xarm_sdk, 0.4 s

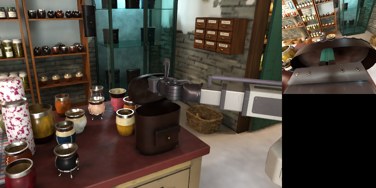R 678 185 314, 97 -26 -3, -26 -97 0, 0. Base. Camera -53 896 616, 70 -62 -34, -66 -75 0
arm.set_servo_cartesian([677.9, 185.1, 313.7, 175.6, -88.2, -10.7])
arm.set_gripper_position(0)
base.move(0.0, 0.0, 0.0)

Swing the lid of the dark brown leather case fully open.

arm.set_servo_cartesian([707.9, 176.7, 311.9, 182.3, -87.8, -17.5])
arm.set_gripper_position(4)
base.move(0.1, 0.0, 0.0)
